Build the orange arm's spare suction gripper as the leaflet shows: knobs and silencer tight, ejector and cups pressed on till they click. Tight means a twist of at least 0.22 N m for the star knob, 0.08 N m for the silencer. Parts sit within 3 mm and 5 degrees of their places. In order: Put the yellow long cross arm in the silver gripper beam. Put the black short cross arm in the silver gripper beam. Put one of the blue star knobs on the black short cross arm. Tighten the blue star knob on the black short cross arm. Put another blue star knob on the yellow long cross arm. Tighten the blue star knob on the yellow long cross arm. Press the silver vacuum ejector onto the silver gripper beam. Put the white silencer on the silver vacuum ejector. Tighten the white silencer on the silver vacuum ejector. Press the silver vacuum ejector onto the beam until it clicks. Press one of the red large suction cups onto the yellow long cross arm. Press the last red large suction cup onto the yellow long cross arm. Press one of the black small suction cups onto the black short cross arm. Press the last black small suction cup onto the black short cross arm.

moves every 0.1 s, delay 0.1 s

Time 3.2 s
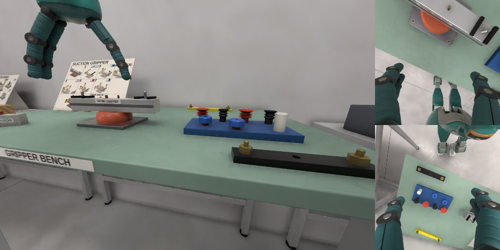C515 R529456292500600500402500479126t500425646i512574647m488574647e594433301 L449490316500600500598500521126t500575645i512426647m488426647e392452272 E488515

hold
E510497
E536491
E569482
E598474
E611470
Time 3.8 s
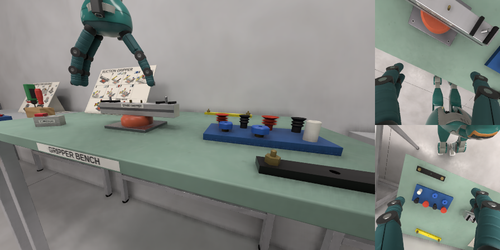C513 R534455292500600500400500491126t500425646i512574647m488574647e600433292 L458489325500600500600500509126t500575645i512426647m488426647e396451289 E498513

E604472
E579479
hold
hold
hold
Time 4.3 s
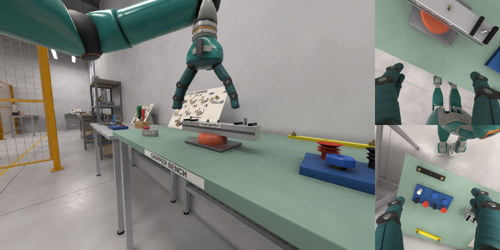C506 R565457265500600500408500539126t500425646i512574647m488574647e623435235 L513491331500600500592500461126t500575645i512426647m488426647e442454328 E523506

hold
hold
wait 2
R500498500 L500498500
R500491499e499491498 L500491500e501496499
R499483498501500500500e498482495 L500481499501500500500e501489497
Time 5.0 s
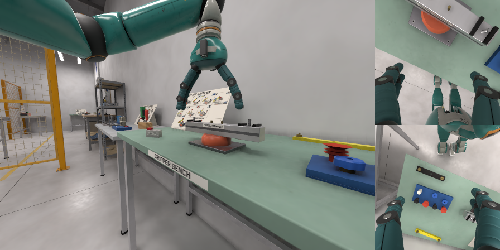C506 R566457264500600500409500541126t500425646i512574647m488574647e623435232 L516491331500600500591500459126t500575645i512426647m488426647e444454330 E524506

R499475498502500499500e497475493 L500473499502500499500e501480495
R499472498e495476496 L499471499e501478494
R499475499e496478496 L499474500e501478493
R499477499e496478493 L500476499e500477492
R500481499501500500500e497480492 L501481499501500500500e499478491
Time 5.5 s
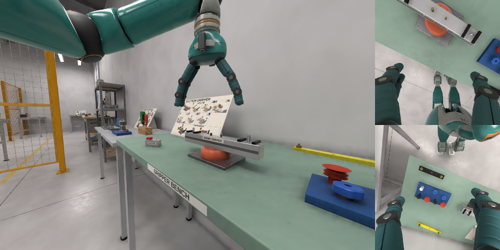C506 R562454262501600502409500541126t500425646i512574647m488574647e618434229 L512487329501600502591500459126t500575645i512426647m488426647e441455325 E524506

R500481499e496480492 L500480499e499477489
R500480499e495478489 L500479500e499475487
R500481501e493479489 L500482501499500500500e499476486
R501487503499500500500e493483489 L500490501e500481485
R502496504498500501500e494489489 L501499502498500501500e501488486
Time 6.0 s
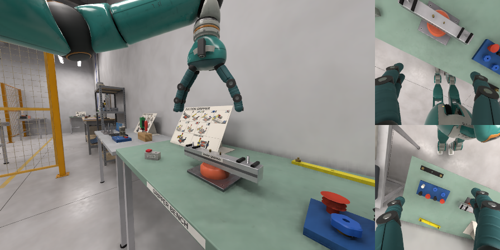C506 R559467263501600502409500541126t500425646i512574647m488574647e612446225 L509500331501600502591500459126t500575645i512426647m488426647e438465321 E524506

R502503504498500501500 L501507502
R502505503
hold
hold
hold
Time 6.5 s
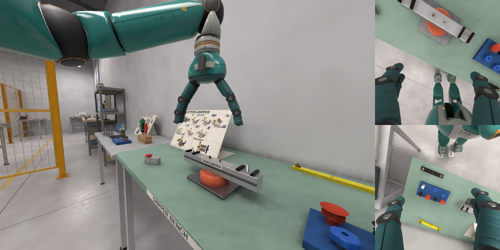C506 R560469263500600500409500541126t500425646i512574647m488574647e611446221 L510503330500600500591500459126t500575645i512426647m488426647e439465316 E524506

B501501501
B506505504
B514511509
B522517513
B528523518
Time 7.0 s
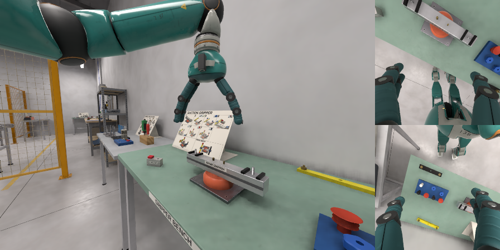C506 R562470262500600501409499541126t500425646i512574647m488574647e614447219 L512503329500600501591500459126t500575645i512426647m488426647e442465315 E524506

B534527522
B538531524
B542534527
B544536529
B545537529
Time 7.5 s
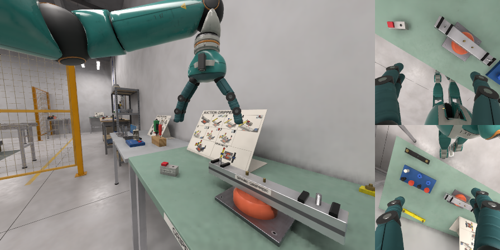C505 R559468264500600500408500540126t500425646i512574647m488574647e611445219 L508502330500600501592500460126t500575645i512426647m488426647e439463314 E524506

B545537528
B543535528
B540533527
B536530524
B531525519
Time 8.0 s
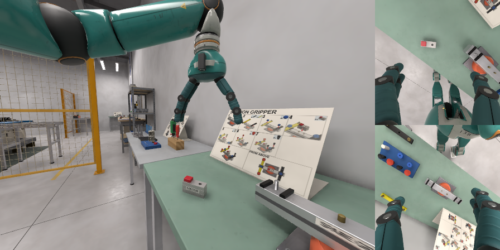C505 R559468264500600500409500540126t500425646i512574647m488574647e611445219 L508502330500600500592500460126t500575645i512426647m488426647e439464314 E524506

B525520516
B518514512
B511508507
hold
hold
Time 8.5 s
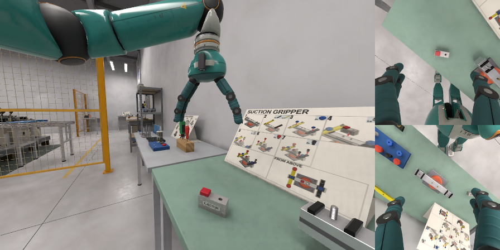C506 R562470261500600500409500541126t500425646i512574647m488574647e613446218 L512504327500600500591500459126t500575645i512426647m488426647e441465313 E524506

hold
hold
hold
hold
hold
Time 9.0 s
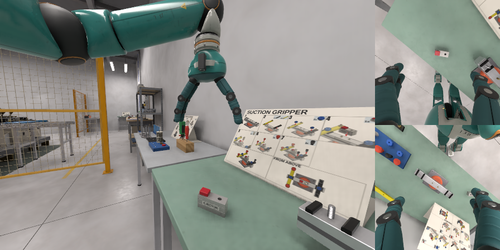C506 R562470261500600500409500541126t500425646i512574647m488574647e613447219 L512504327500600500591500459126t500575645i512426647m488426647e441465314 E524506

hold
R500500500 L500500500 E496501
E477507
E447516
E412526
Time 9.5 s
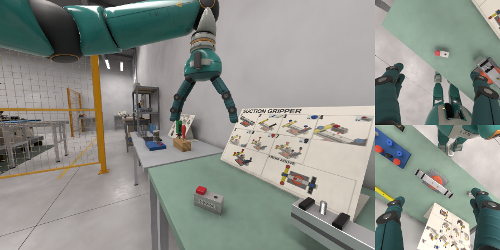C506 R561470262500600500408500539126t500425646i512574647m488574647e613446221 L509504328500600500592500461126t500575645i512426647m488426647e439465312 E519507

E385534
E372538
E376537
E396531
E429521
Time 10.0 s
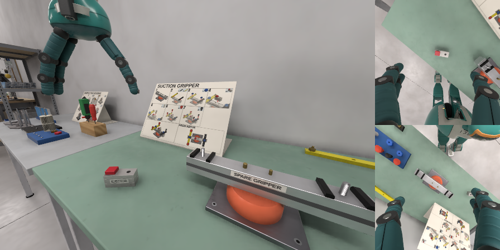C515 R533463289500600500401500483126t500425646i512574647m488574647e599440283 L454497317500600500599500517126t500575645i512426647m488426647e403459266 E483518

hold
hold
hold
hold
hold
hold
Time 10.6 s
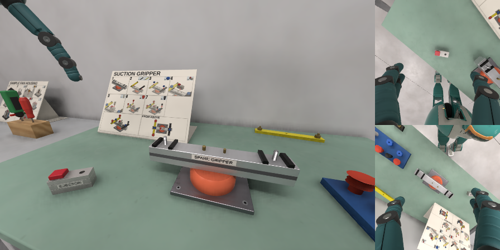C521 R515464296500600500409500459126t500425646i512574647m488574647e580441307 L432498303500600500591500541126t500575645i512426647m488426647e395460241 E476520

R501501501t500501500i500499500m500499500
R507504506500499500500t500509500i500491500m500491500e511500497
R515509513500497500500t500512500i500488500m500488500e522499493
R523515521500495500500t500511500i500489500m500489500e533498487
R529520527500493500500t500508499i500490499m500490499e539499483
R532521528500493500500t500507500i500489500m500489500e537504484
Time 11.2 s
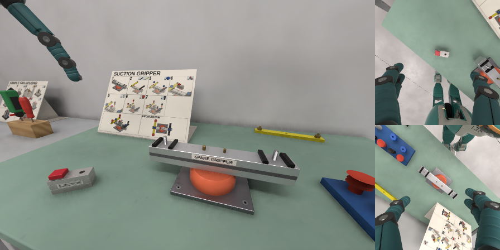C521 R522469303500600500411500454107t500437646i512561647m488561647e588441304 L431498303500600500591500541126t500575645i512426647m488426647e395460241 E476520

R532522527500493500500t500506500i500489500m500489500e531511488
R531520527500493500500t500506500i500488500m500488500
R532519528501493500500t500507500i500489500m500489500
R532521527501493500500t500508500i500489500m500489500
R533522526500493500500t500508500i500495500m500495500
